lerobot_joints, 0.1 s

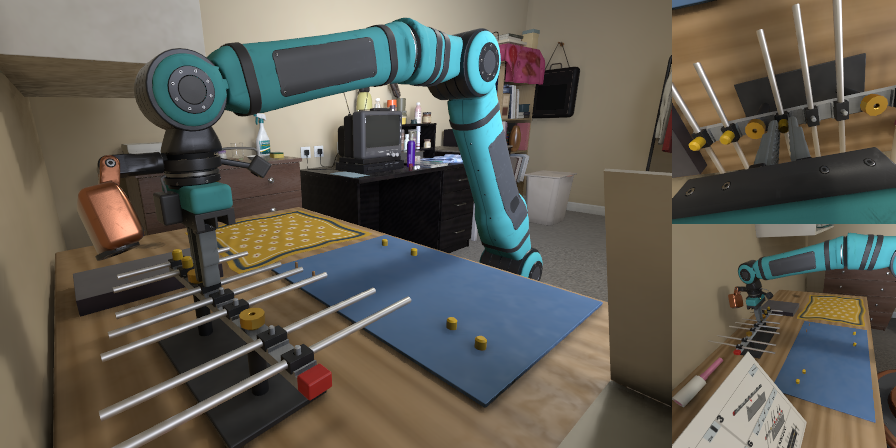R joints 14 25 76 0 79 -3, 879 -205 118, -1 1 -100, 19 98 0, 14. Base. Camera 1112 200 303, -75 -60 -27, -62 79 -3
{"j1.pos": 14.1, "j2.pos": 25.2, "j3.pos": 75.9, "j4.pos": 0.2, "j5.pos": 79.0, "j6.pos": -3.3, "grip.pos": 12, "forward.pos": 0.0, "left.pos": 0.0, "turn_left.pos": 0.0}

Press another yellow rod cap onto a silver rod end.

{"j1.pos": 14.1, "j2.pos": 25.2, "j3.pos": 75.8, "j4.pos": 0.0, "j5.pos": 78.8, "j6.pos": -3.2, "grip.pos": 0, "forward.pos": 0.0, "left.pos": 0.0, "turn_left.pos": 0.0}
